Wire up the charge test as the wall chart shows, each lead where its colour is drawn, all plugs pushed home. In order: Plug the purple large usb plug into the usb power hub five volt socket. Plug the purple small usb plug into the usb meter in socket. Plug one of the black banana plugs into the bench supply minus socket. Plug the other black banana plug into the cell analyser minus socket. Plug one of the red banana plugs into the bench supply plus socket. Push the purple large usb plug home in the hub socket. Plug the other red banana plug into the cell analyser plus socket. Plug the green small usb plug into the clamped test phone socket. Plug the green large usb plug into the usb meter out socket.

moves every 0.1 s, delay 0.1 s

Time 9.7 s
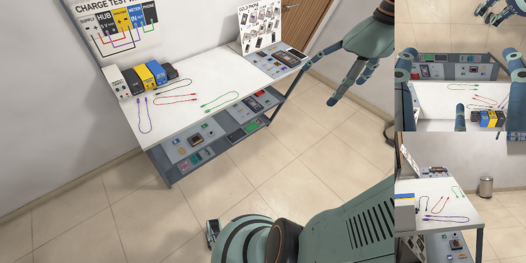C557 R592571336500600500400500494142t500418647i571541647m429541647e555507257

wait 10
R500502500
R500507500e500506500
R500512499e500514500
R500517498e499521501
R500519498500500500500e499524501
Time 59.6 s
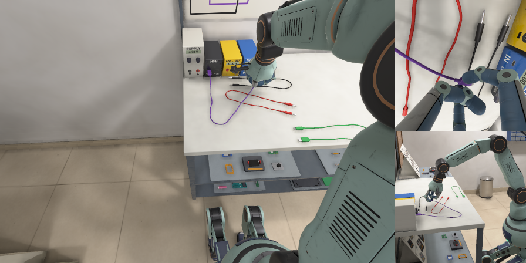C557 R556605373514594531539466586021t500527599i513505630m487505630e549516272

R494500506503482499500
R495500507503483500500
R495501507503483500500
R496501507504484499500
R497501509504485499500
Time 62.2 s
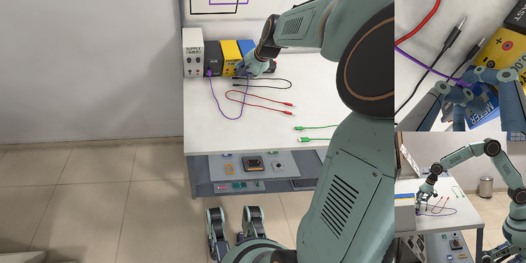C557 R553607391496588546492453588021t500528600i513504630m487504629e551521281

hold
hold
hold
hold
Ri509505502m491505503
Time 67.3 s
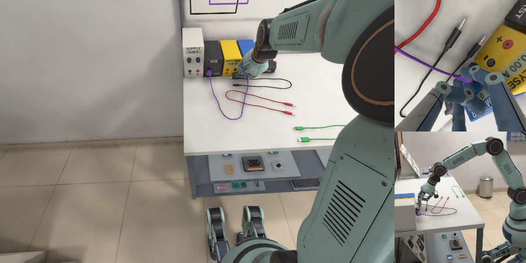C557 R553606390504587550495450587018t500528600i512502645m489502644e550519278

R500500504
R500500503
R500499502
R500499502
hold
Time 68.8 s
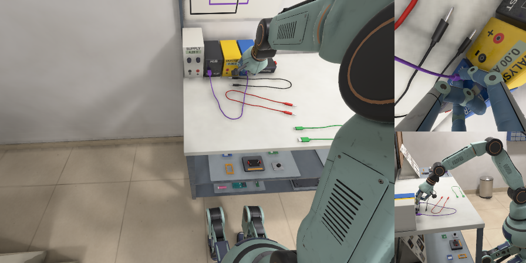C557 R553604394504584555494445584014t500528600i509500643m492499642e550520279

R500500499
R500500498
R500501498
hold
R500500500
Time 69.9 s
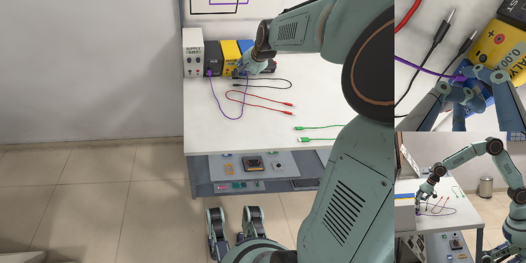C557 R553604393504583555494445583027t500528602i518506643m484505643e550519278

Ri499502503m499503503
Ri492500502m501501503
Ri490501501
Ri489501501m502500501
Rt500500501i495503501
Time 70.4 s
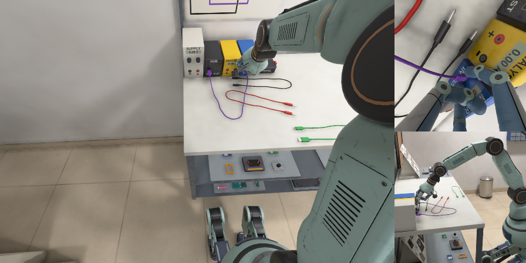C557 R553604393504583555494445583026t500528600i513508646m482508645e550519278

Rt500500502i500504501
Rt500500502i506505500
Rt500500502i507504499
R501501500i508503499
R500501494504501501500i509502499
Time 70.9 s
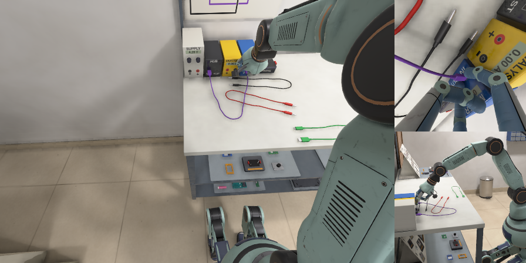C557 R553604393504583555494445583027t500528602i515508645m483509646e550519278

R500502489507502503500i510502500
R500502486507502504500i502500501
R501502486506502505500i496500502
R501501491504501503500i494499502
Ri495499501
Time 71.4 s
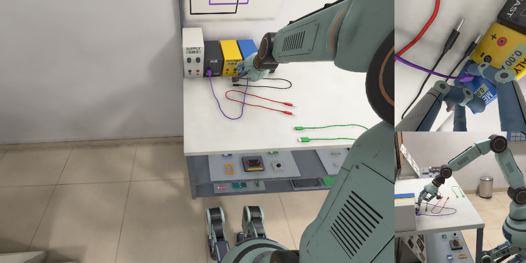C557 R553605387501577564500436577031t500528603i521510646m483509646e551515271

Ri497499500m500501501
hold
hold
R499498500500501500500
R498497500500503500500
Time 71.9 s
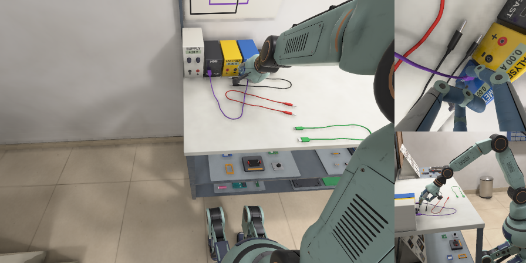C557 R553605387501577564501436577029t500528603i517509647m483510647e551515270

R498498500
hold
hold
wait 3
R500501499
hold
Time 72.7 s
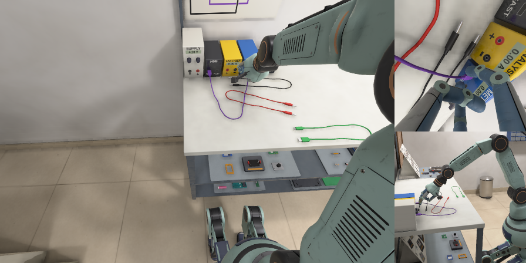C557 R552604387502577564502436577029t500528603i517509647m483510647e550515270

hold
hold
Ri488493496m513493496
Ri485492492m515491492
Ri485492492m515491492
Ri485493490m515492490
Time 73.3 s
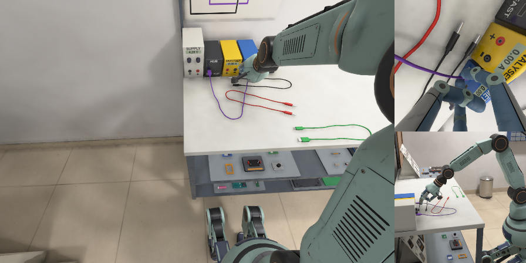C557 R552604387502577564502436577018t500528603i510504644m490504644e550515270

Ri485494490m515494490
Ri486495491m514494490
Ri488497494m512497493
Ri489498495m511498495
Rt500500498i490499495m510499495
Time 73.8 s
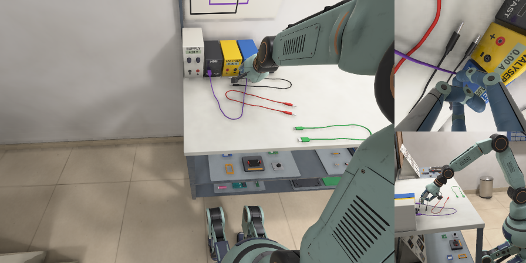C557 R552604387502577564502436577010t500528603i505498640m494498640e550515270

Rt500500497
hold
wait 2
Rt500500501i501505504m499506504
Rt500500502i511511506m490511505
Rt500500502
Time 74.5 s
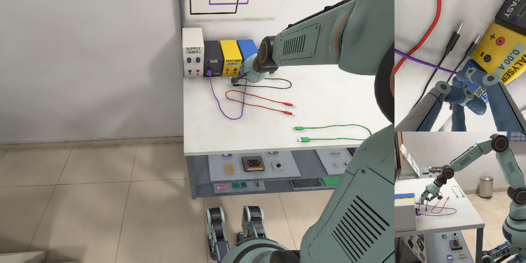C557 R552604387502577564502436577012t500528600i507501643m493501643e550515270

Ri510507502m490507502
Rt500500501i510509502m493505501
Rt500500498i509511502m496502501
Ri510514503m499501500
Ri509516504
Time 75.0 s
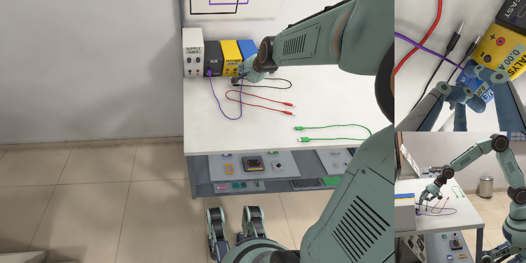C557 R552604386502577564502436577031t500528601i520509646m482510647e550515270

Ri504514503
Ri497502501
Rt500500501i494491499
Ri494489498
Rt500500502i496492498
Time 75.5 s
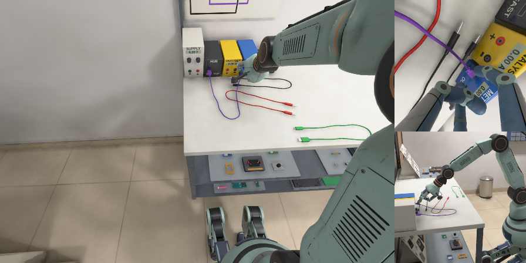C557 R552604387502577564502436577035t500528600i522517648m482510646e550515270

R497500501498503501500i497496499
R495500503497507501500
R495501504496509500500
R495500504495509500500
R495500504495510501500
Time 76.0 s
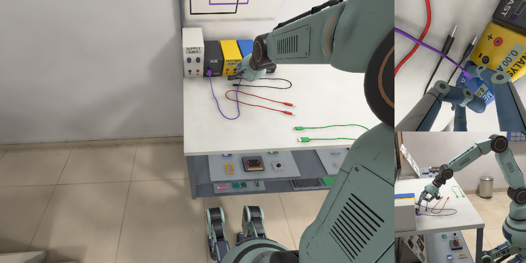C557 R551605388507579561510439579031t500528602i518511647m482510646e549516272

R495500504495510501500
R495500504496509501500
R496500503497508501500
R498500502498505500500
hold
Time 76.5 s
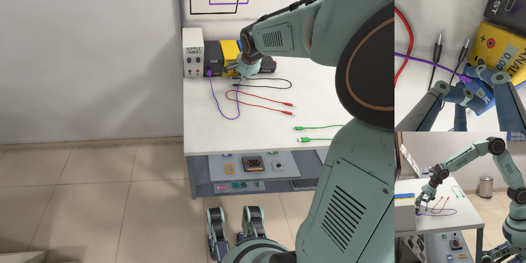C557 R548605389515584552525446580031t500528602i518511647m482510646e547519277

R500500500
Ri501499499
hold
R500502500499499500500
R501504500i500501500
R501503500
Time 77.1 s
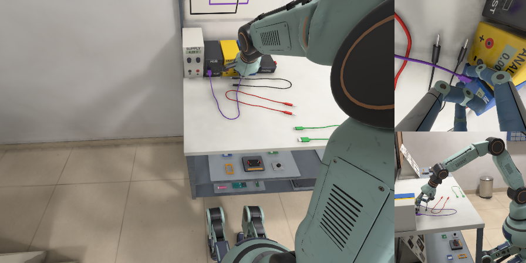C557 R548605389516585550525447581031t500528602i519510646m482510646e547519278

hold
hold
Ri489494497m511494497
Ri488493496m512493496
Ri488493496m512493495
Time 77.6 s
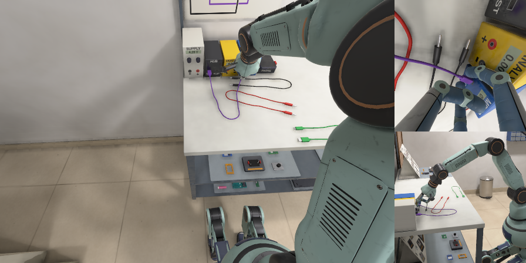C557 R549606389516585550525447581022t500528602i512507645m487507645e547519278

Ri488493495m513493494
Ri487493494m514494493
hold
Rt500500498i488498494m513498494
Ri488501495
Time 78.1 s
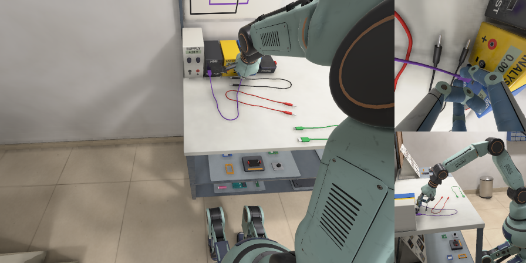C557 R549606389516585550525447581018t500528602i511501644m488503644e547519278

hold
hold
R502500500500496500500
R504500499500492500500
R505500499500490500500
R505500499500490500500
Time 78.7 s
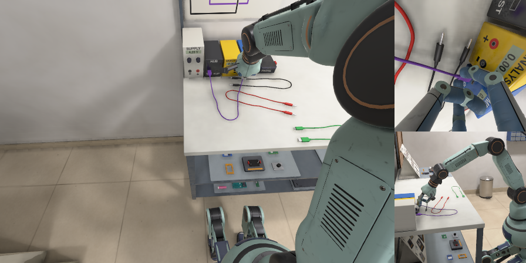C557 R550606389512585552518447583018t500528600i511501644m488503644e548518277

R505500499500490500500
R505500498500489500500
R505499498501489501500
R504499499501489501500
R504500499500490500500
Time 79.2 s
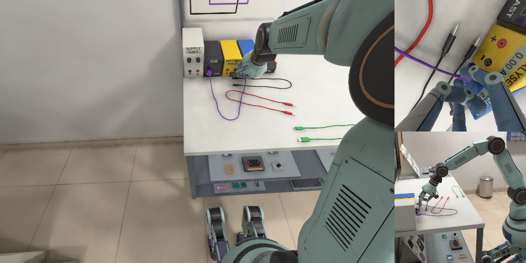C557 R552605388501584554502446584018t500528600i511501644m488503644e551517275

R504501499500491500500
R503500500500495500500
R501500500
hold
hold
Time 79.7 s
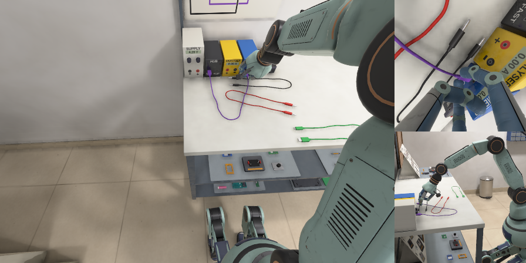C557 R553606388495584553493446584018t500528600i511501644m488503644e552517275

R499500500500501496500
R498500501500502493500
R497500501500502492500
R499499501500502492500
R499499501500501495500
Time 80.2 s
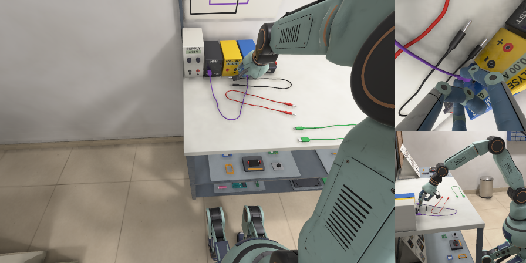C557 R553605388506584553489448585018t500528600i511501644m488503644e550518275

hold
R500500500
hold
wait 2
R500500500500502497500
R499500499500503495500
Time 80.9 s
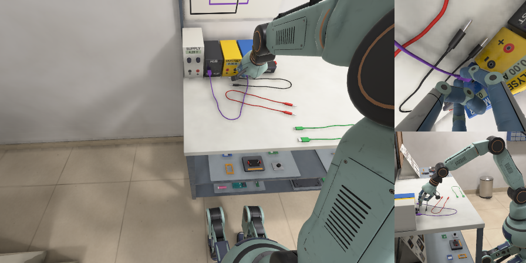C557 R553605389510584553489448585018t500528600i511501644m488503644e549518276

R499500499500503494500
R500499500500503495500
R500499501500502497500
R500500500
hold
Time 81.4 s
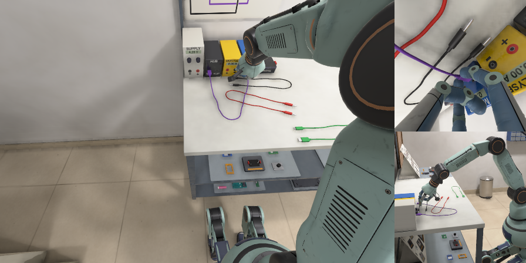C557 R553605388518583552489449585018t500528600i511501644m488503644e548518276

hold
R499500502
R499500503
R499500503
R500500503
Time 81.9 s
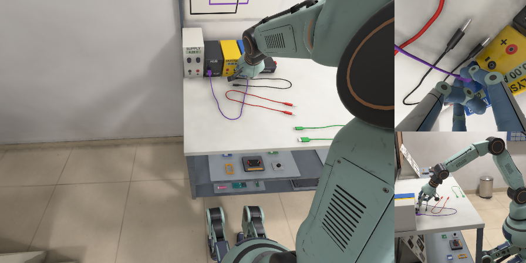C557 R552605389518583552489449585018t500528600i511501644m488503644e548519277

R500500503
hold
hold
R500498501
R499497502501500500500
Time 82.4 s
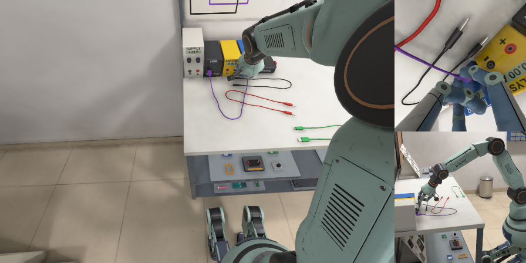C557 R552605390518583552489449585018t500528600i511501644m488502644e548519277

R499496503502500500500
R499497504502500500500
R500498505
R500499506
R499500506
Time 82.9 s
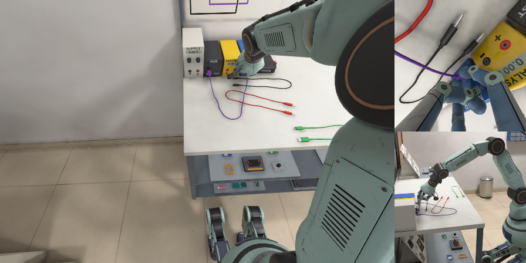C557 R552603391518582554489447584017t500528600i511501644m490499643e548519277

R499500506
hold
hold
hold
R500502504
R501502506
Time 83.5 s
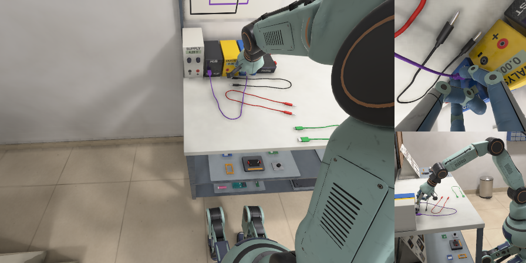C557 R552603392518582554489447584018t500528600i511500644m489497642e548519278

hold
R501502505
hold
hold
R501501500
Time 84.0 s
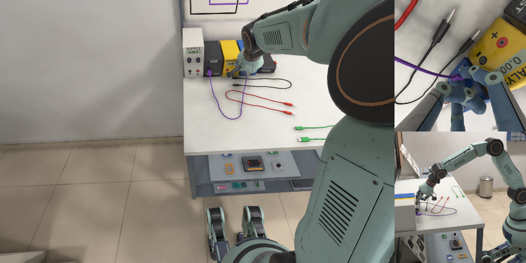C557 R552603394518582554489447584018t500528600i512501644m489497642e548520279

R501502497
R501502497
hold
hold
hold
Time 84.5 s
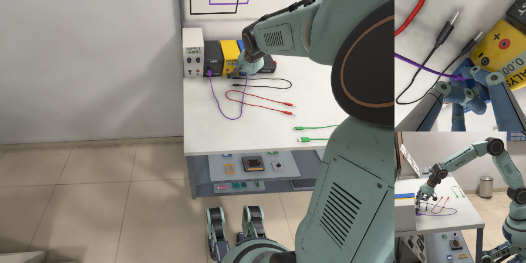C557 R552604392518582554489447584018t500528600i512504645m490500643e548519278

Rt500500502i507504499m493504499
hold
Ri507504499m493504499
Rt500500499i506504501m491506501
Rt500499498i501502502m497505503
Ri498501502m500504503
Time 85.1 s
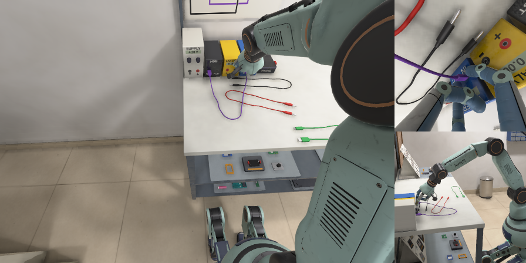C557 R552604392518582554489447584031t500528601i520509644m480506643e548519278

Rt500500499i494500502m503502503
Ri491500501
Rt500500501i492500501
Rm501500500
Rt500500502i500501500
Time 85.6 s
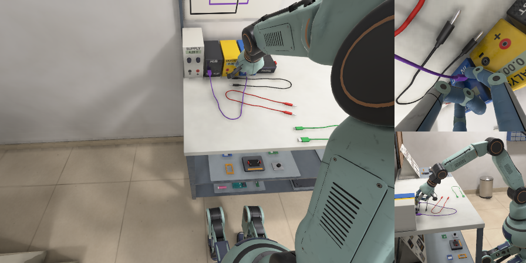C557 R552604392518582554489447584026t500528600i513509647m482509646e548519278

Ri504502499
Ri508502499
Ri509501499
R500500501i509501498
Ri507501499
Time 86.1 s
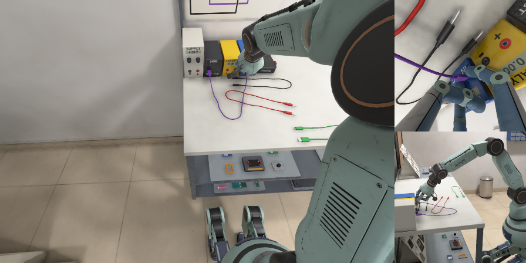C557 R552604392518582554489447584030t500528602i519509646m483509646e548519278

Ri502502500
Ri496503502
Ri489503501
Ri487505501
R501500500500501502500i487506500
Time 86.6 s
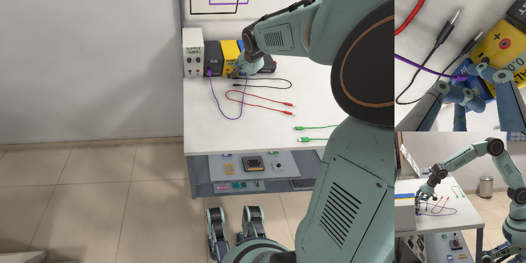C557 R552604392518582554489447584028t500528602i517509646m483509646e548519278

R500500498500504505500i491505501
R500500496500506508500i497503501
R500500494500506510500i504501501
R500500493500506510500i511498499
R499500493500506509500i514493499
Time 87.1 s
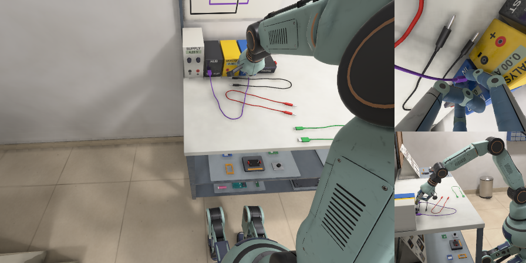C557 R552604390511584553502446584027t500528602i512512648m483509646e549518276

R499499495500505507500i507497499
Ri499500499
Ri495502500
Rm501501500
hold
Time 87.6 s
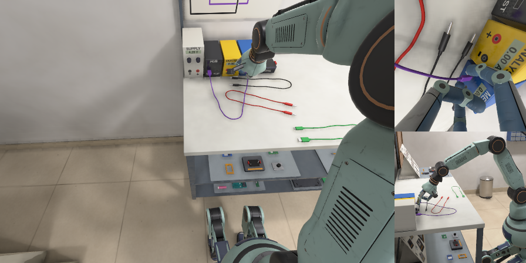C557 R551604388508585553511447584029t500528602i518509646m483509646e549517275

Ri493497500m507497500
Ri487493495m512493495
Ri486493494m513492494
Ri485492491m514492492
Ri484493490m516493490
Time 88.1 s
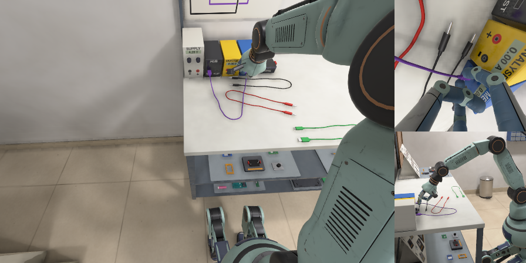C557 R551604389508585553511447584020t500528602i512505646m488505645e549517275

R500500499
Rt500500499i485496491m515496491
Ri485499493m515499493
hold
hold
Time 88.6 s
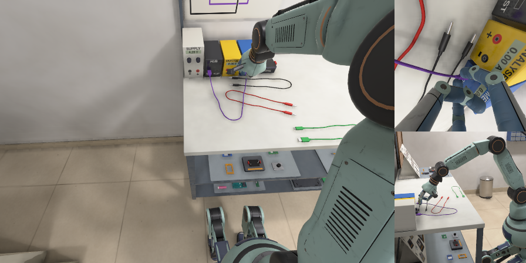C557 R551604388508585553511447584018t500528601i511502644m489502644e549517275

R501502500502500498500
R502504500504501495500
R502504500505501494500
R501503500505500495500
hold
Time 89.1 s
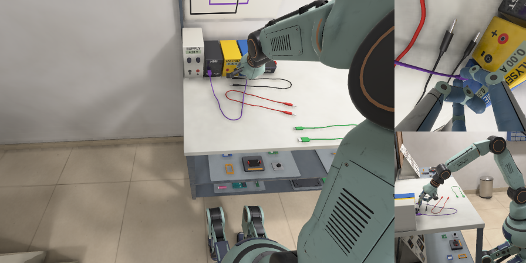C557 R552605389514581557508441581018t500528601i511502644m489502644e549517274

R500500500
hold
hold
R501500500499501500500
R501500500498502500500
hold
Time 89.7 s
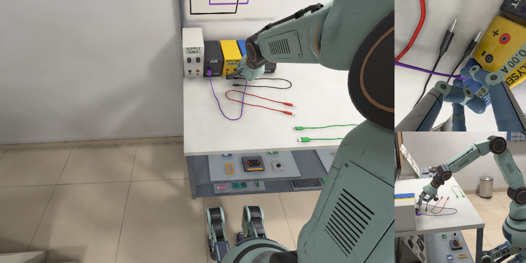C557 R553605389515581557508441580018t500528601i511502644m489502644e548517274

hold
hold
R500500500498500498500
R500500500496501496500
R500500500496501495500
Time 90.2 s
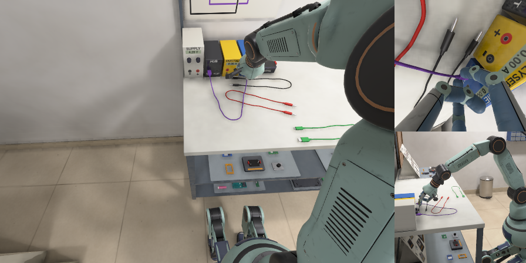C557 R553605389518582554507444582018t500528601i511502644m489502644e548518276

R500499500496500495500
R500499500497500497500
hold
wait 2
R500500501
R501499502
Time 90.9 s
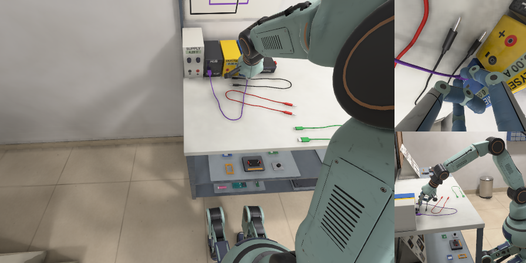C557 R553605388522583551505447585018t500528601i511502644m489502644e547519277

R501499503
R500500503
R499500502
R499499502
R500500502
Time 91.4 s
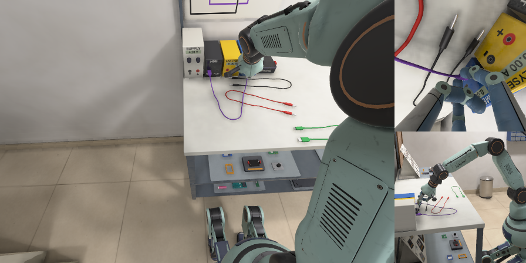C557 R553605390522583551505447585018t500528601i511502644m489501643e547519278

hold
hold
hold
R499499502501500500500
R498497502
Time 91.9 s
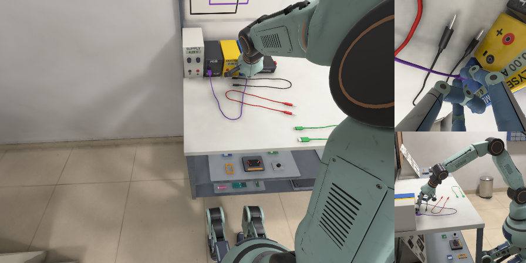C557 R553605390522583551505447585018t500528601i511501644m489501643e547519278

R498496503
R498497504
R499499505
R499499506
R500500506
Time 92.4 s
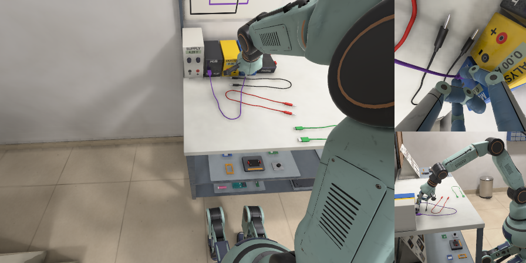C557 R552603391522583551505446584018t500528601i511502644m489499643e547520279

R500500505
R500500504
R500500502501500500500
hold
Rt500500501
